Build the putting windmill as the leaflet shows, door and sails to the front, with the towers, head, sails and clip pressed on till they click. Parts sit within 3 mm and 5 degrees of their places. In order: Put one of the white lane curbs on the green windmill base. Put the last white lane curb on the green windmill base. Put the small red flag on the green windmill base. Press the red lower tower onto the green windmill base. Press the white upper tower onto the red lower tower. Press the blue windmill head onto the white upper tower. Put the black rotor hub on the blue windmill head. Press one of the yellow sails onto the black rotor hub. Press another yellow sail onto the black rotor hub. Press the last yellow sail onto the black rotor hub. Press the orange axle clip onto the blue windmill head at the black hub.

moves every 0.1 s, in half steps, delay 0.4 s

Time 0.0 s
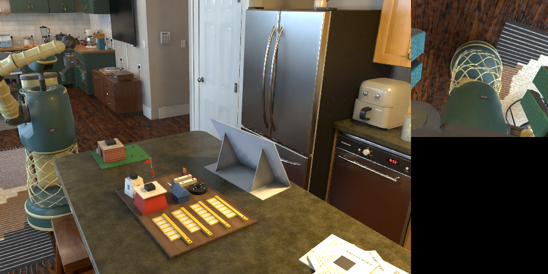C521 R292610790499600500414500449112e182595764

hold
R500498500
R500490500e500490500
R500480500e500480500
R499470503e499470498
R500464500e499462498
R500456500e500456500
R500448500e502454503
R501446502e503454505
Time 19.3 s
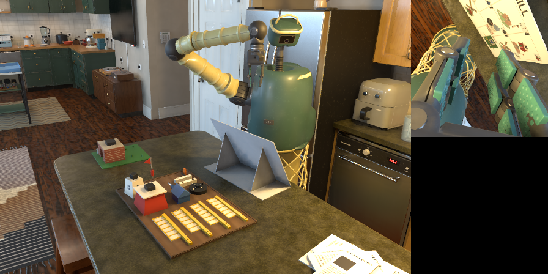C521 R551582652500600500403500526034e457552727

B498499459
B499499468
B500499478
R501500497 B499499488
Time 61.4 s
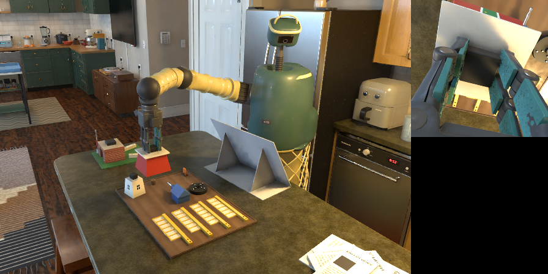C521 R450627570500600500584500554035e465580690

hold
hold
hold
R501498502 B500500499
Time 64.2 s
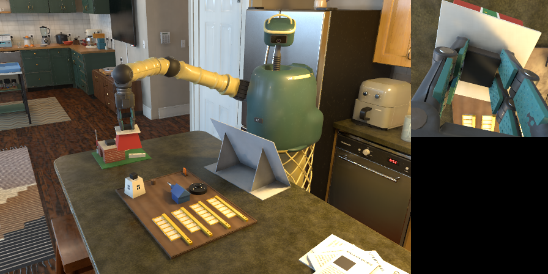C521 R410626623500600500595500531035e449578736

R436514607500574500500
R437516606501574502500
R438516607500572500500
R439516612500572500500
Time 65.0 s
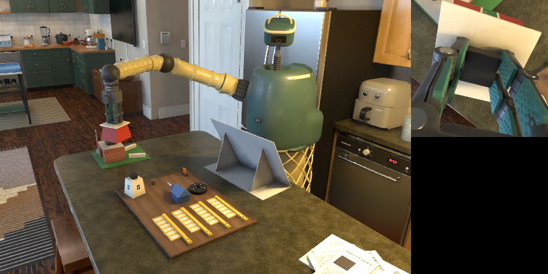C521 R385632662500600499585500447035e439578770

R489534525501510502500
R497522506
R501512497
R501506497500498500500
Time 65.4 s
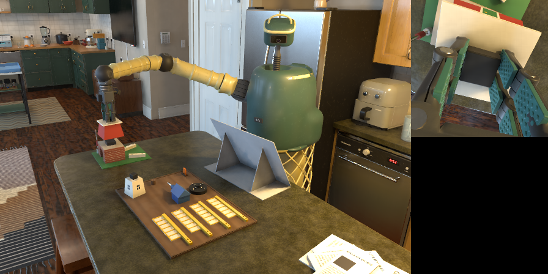C521 R372638684500600499553499415035e437580786

R502502499
hold
hold
hold
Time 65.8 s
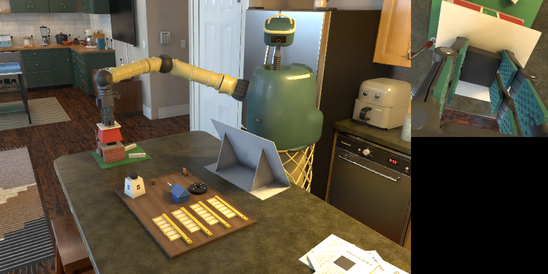C521 R370644687500600500549500413035e436583788

hold
R501502502
R502506503500502500500
R502506503
R503504501
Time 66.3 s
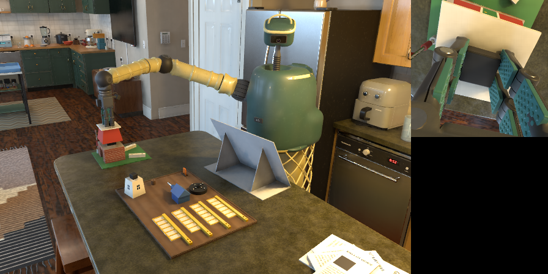C521 R370644687500600499550499413035e436583788

R503504501
R501506502
R501508502
R501512502
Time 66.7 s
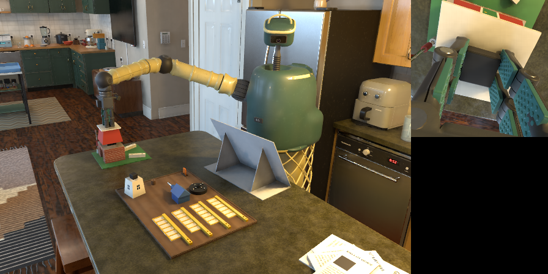C521 R370646688500600499549499413035e436584789

R501514502
R500514500
R502512499
R502510499
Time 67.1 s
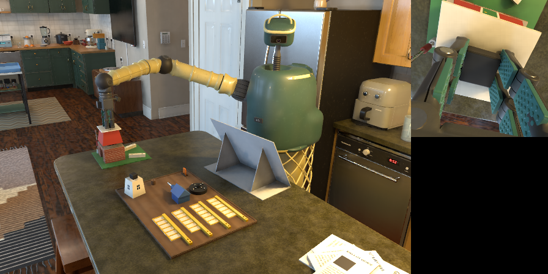C521 R370647688500600499549499413035e436584789

R502506499
hold
R500498500
R500492500
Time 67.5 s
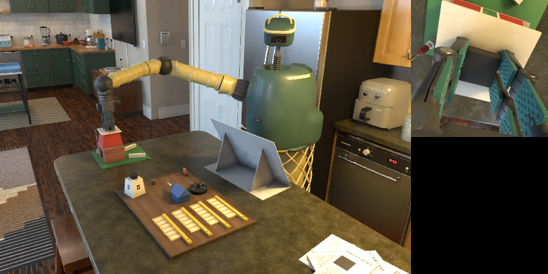C521 R370651688500600499549499413035e435586789

R500490500
hold
hold
R500490500500500500520
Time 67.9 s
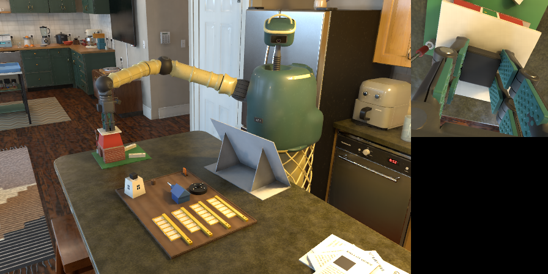C521 R370651688500600499549499413035e435586789

hold
hold
R502498499
R502494499
R502484499
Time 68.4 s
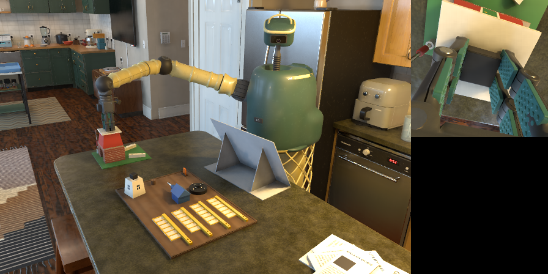C521 R370651688500600499549499413042e435586789

R508466489
R516450471
R530454440501498502500
R544474407501494502500
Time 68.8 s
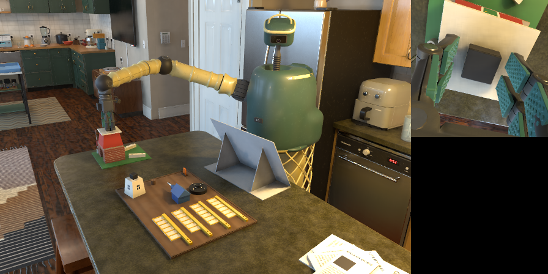C521 R370649688500600499549499413056e435585789

R555492385502492499500
R561498379502490499500
R563498383500490500500
R563498387498490501500
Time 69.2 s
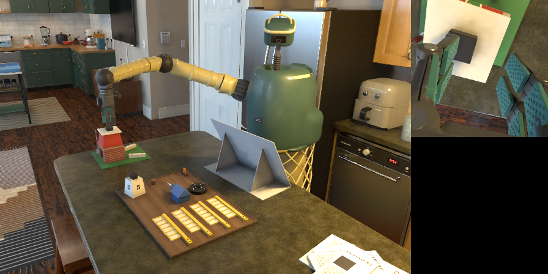C521 R376640676500600499551499414056e437580780

R564500384498490501500
R565498379498488501500
R566498376500488500500
R566496381500490500500
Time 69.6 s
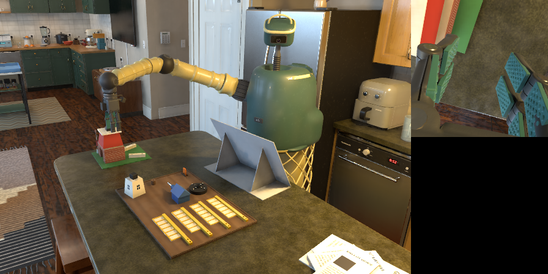C521 R387640654500600500556500417056e440579764

R566496383498490501500
R563498383498490501500
R562504381498490501500
R563512383501490502500
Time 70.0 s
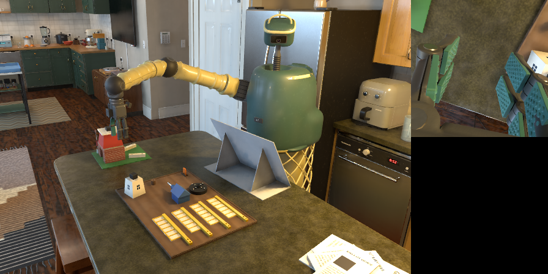C521 R402640625501600500563500423056e448581736

R555534401501492502500
R542566427
R521578456498498501500
R506564483
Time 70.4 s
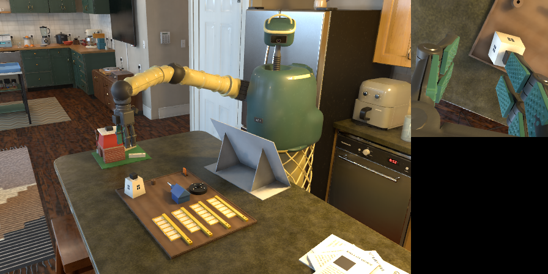C521 R414640603501600500568499427056e457585718

R499536498
hold
R501500502
hold
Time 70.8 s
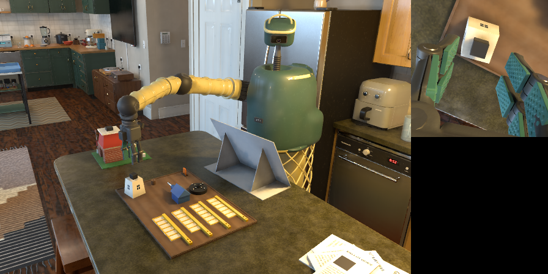C521 R422655589500600500571500429056e468596700

hold
hold
hold
R500500500
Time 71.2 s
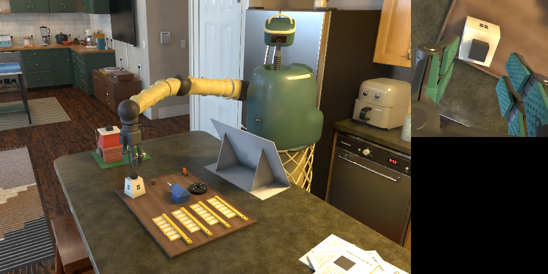C521 R422656589500600500571500429056e467597700

R498500501
hold
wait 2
R500522500500500500490
R500544500
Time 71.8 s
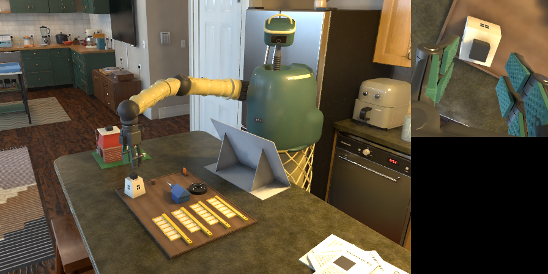C521 R422656589500600500571500429056e467597701

R497560499
R496558500498500501500
R499546498
R499528498
R501514497
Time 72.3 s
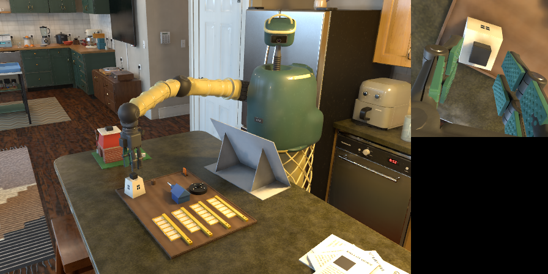C521 R422661589500600500571500429046e466599701

hold
hold
hold
R502498499500500500460
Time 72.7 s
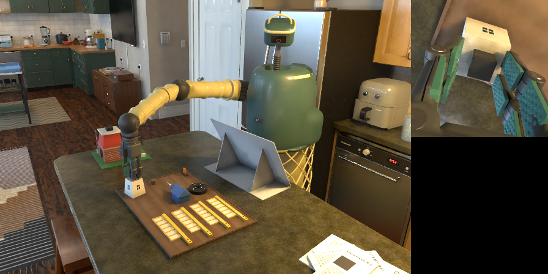C521 R421671589500600499571499429046e465604701

R502500499500500500460
R500500500500500500460
R501500502500500500474
hold
hold
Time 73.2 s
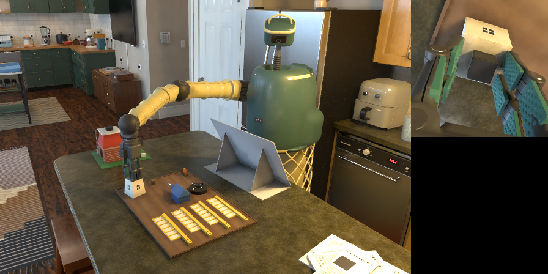C521 R421671589500600499571499429043e465604701

R502490499
R502476499
R503464501
R504462503
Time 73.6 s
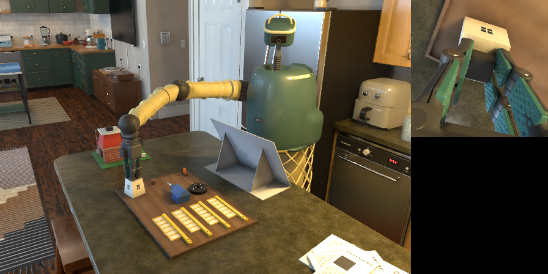C521 R421672589500600499571499429025e465604701

R503472501
R500486500
hold
hold
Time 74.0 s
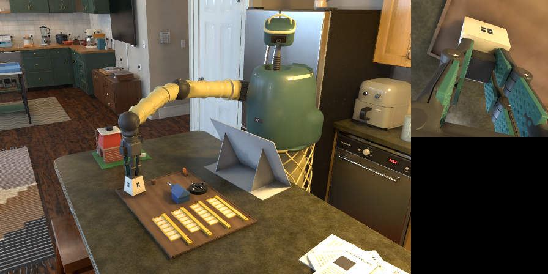C521 R421668589500600499571499429025e465602701

hold
R499478503
R497454511
R482436537500502500500
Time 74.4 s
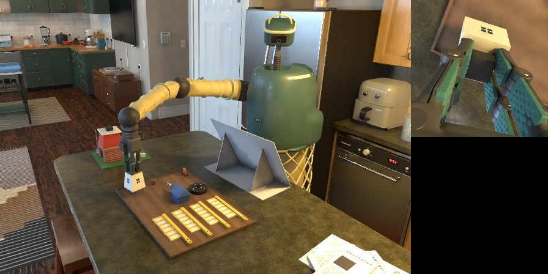C521 R421664589500600499571499429025e465600701

R464434568500504500500
R449442594500506500500
R444452609502508499500
R441456613501510497500
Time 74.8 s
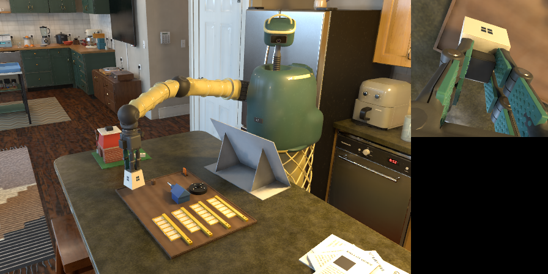C521 R421658590500600499571500429025e463595705

R441458613501510497500
R444456613502510499500
R446454612502510499500
R445456611502510499500
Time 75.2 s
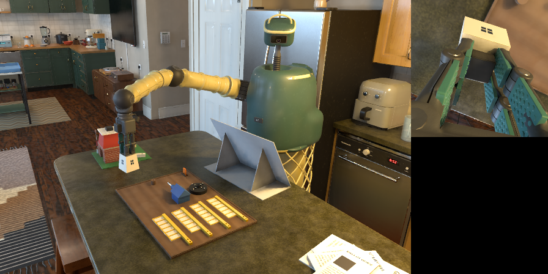C521 R411648608499600499568500427025e454587721

R442458610502510499500
R441458613500510500500
R444458613500510500500
R447454614502510499500
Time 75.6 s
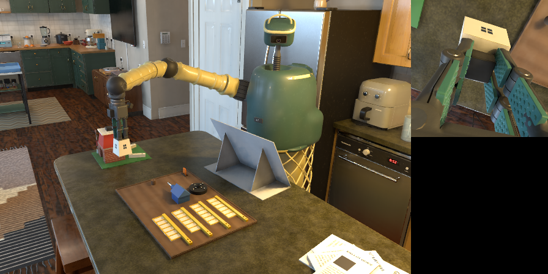C521 R399639631499600499562500422025e446580743

R449454611502510499500
R448456609502508499500
R449462606502508499500
R456482586
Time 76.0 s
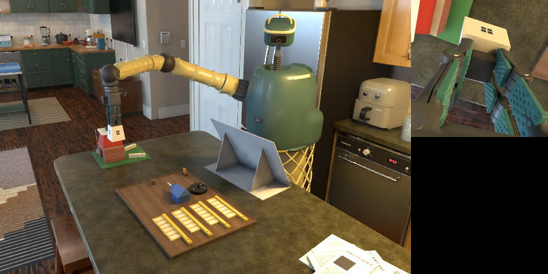C521 R387630655499600499556499417025e441576763

R470506560
R484520529501502502500
R494522510
R498514501
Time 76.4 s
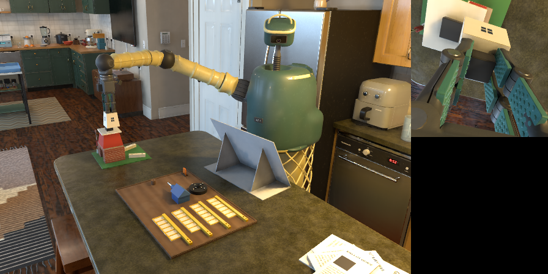C521 R375621679500600499551499414025e440574780

R498508501
hold
hold
hold
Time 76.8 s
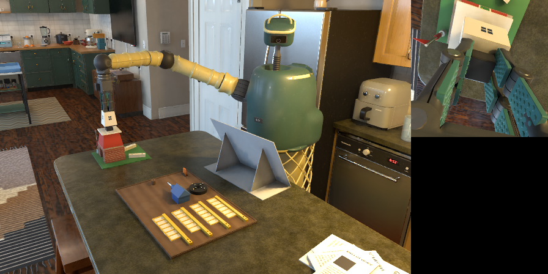C521 R371624687499600499549500413025e439576786

hold
hold
R503498498
R504498495
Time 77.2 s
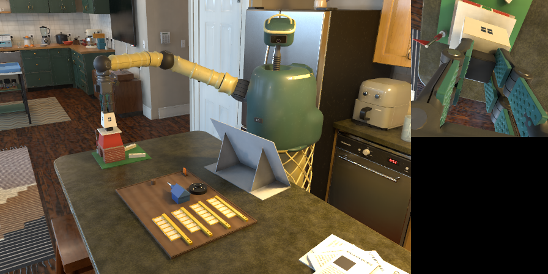C521 R370625688499600499549500413025e438577787

hold
hold
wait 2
R497502504
R494506506501498497500
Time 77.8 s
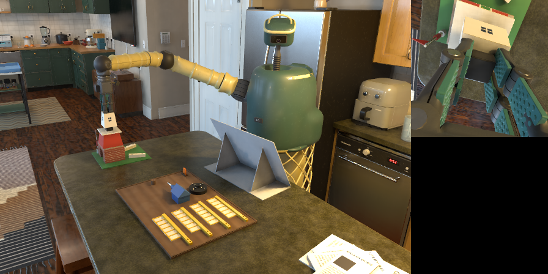C521 R370625687499600499549500413025e439576786

R493506504
R497502499500500500500
R502498499
hold
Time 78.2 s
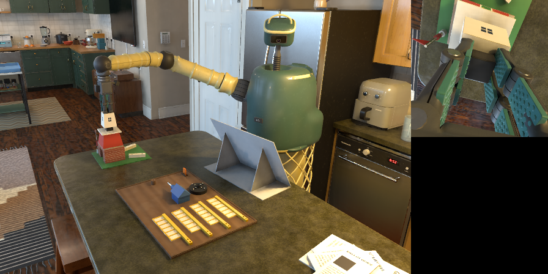C521 R370626688500600499549500413025e438577786

hold
hold
hold
hold
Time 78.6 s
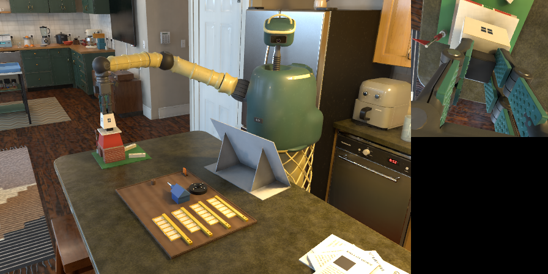C521 R369627688500600500550499413025e438577786

R503498498
R505500497
hold
hold
hold
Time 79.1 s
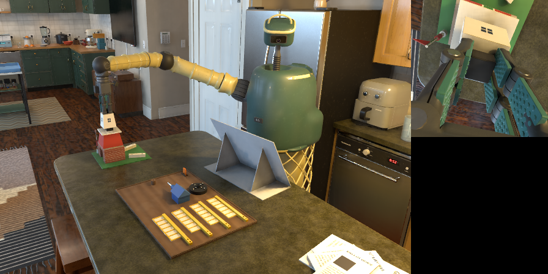C521 R369627688500600500550499413025e438577786

R502498499
hold
R502500499
R502500499500502500500
R502504499
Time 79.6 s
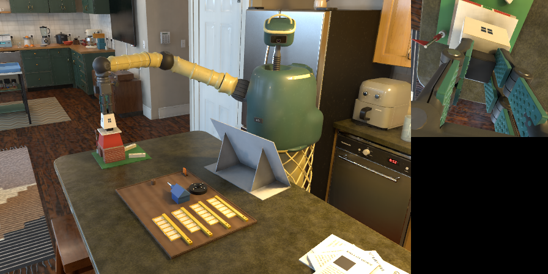C521 R369627688500600499550499413025e438577786

R502508499
R502510499
R503512501
R501514502
R501514502
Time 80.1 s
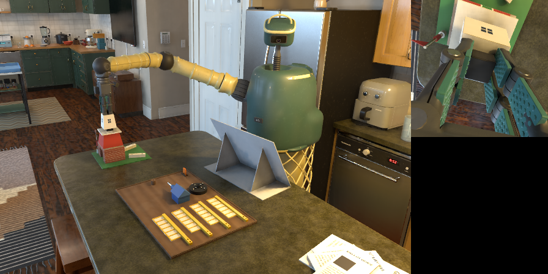C521 R369628688500600499549499413025e438578786

R500512500
R502512499
R502508499
hold
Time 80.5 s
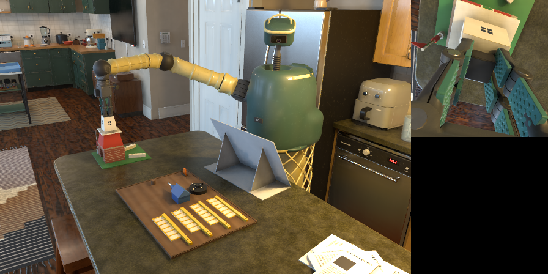C521 R369631688501600499549499413025e438579787

R497498499
R497492499
R497490499
hold
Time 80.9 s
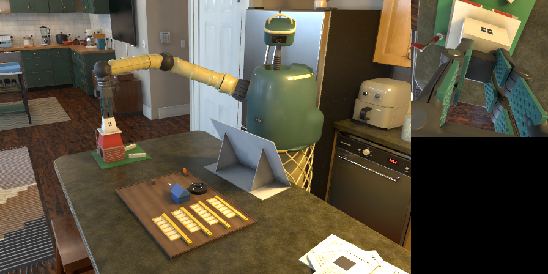C521 R370632688500600499549499413025e437579787

hold
R497490499501500502540
R497490499501500502540
R498492501500500500540
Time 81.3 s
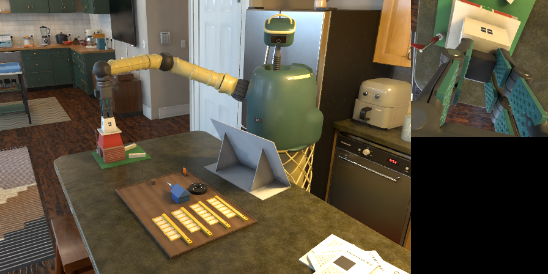C521 R370632688501600500549499413025e437579787

R502498499500500500540
R502500499500500500519
hold
R502498499
R502488499
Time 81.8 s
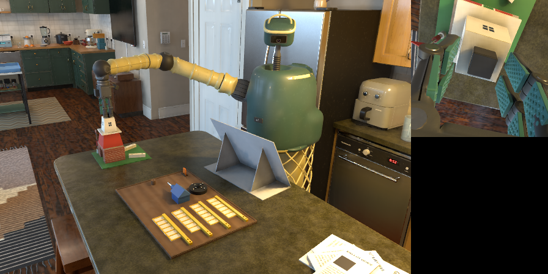C521 R369631688500600500549499413065e438579786

R504478495
R512464480500498500500
R522456461500496500500
R535468428501490502500
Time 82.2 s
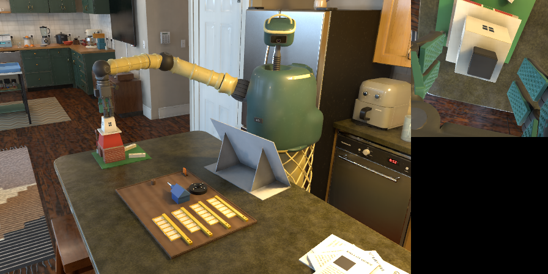C521 R369631688501600500549499413084e438579786

R549486399501482502500
R558498386500472500500
R562502385500464500500
R562504390500460500500
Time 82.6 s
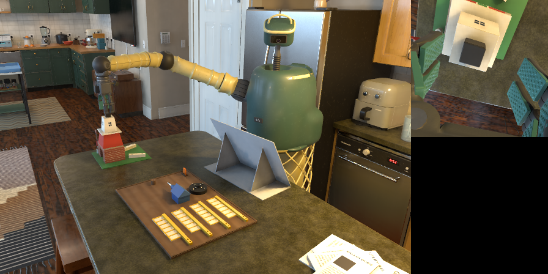C521 R372624682501600499551499414084e439575779

R564504389498458501500
R567510390498458501500
R571514389498460501500
R573514393500460500500
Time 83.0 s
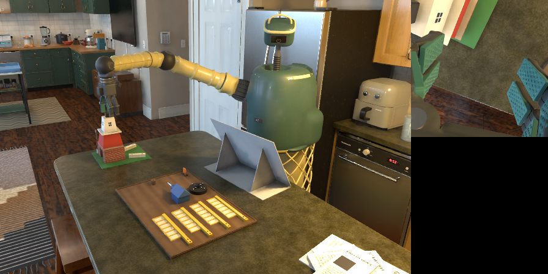C521 R384623658501600500569500428084e442575760

R575514396500458500500
R580520401498458501500
R585528405498460501500
R584534408498460501500
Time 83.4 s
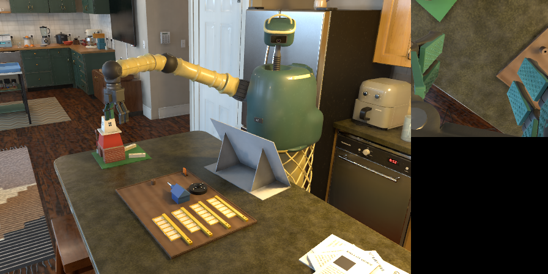C521 R397625638500600500586500449084e446576747

R583540410500460500500
R586546420500458500500
R591550429499458498500
R593554441497460499500
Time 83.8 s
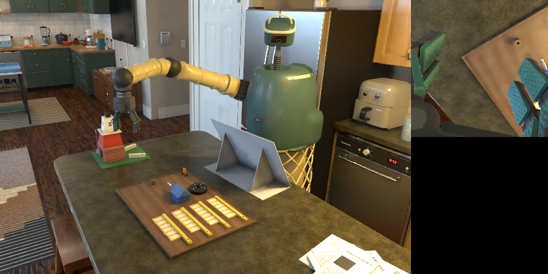C521 R413630616500600500597500478084e452579729

R597558448498460501500
R595560449500458500500
R595562449500460500500
R594566448499464498500
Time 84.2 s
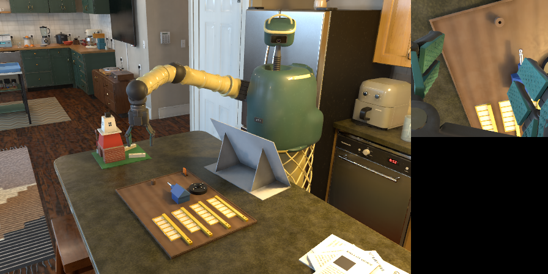C521 R435641597501600500599499512084e460585713

R595564449499468498500
R588562453500478500500
R573558459498486501500
R545552477
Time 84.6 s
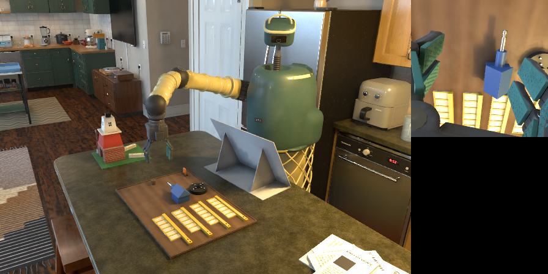C521 R452653587500600500592500538084e464590707

R517544493
R503524501
hold
hold
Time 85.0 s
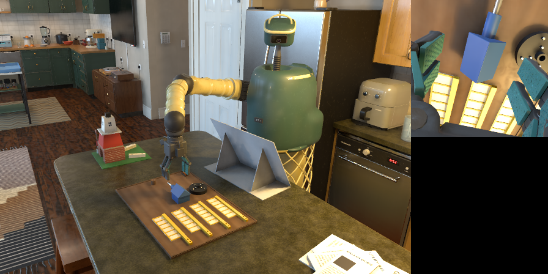C521 R472668577500600500584500555084e471598696

hold
R498500501
hold
R498502501
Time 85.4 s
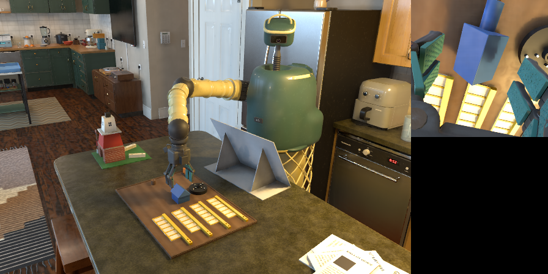C521 R473672576500600500584500555084e471600695

R497502502
hold
hold
hold
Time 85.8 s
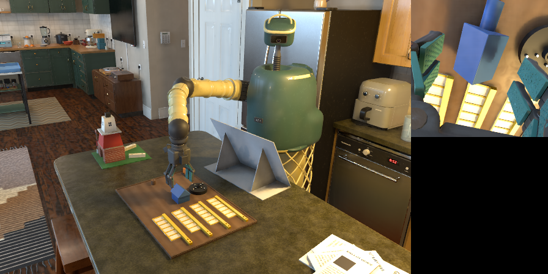C521 R473672576500600500584500555084e471600696

R505520497
R507540496
R504556495502500499500
R503554496
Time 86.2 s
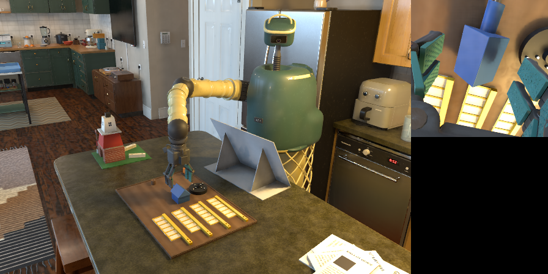C521 R473673577500600500584500555084e471600696

R503544498
R502524499
R502510499
hold
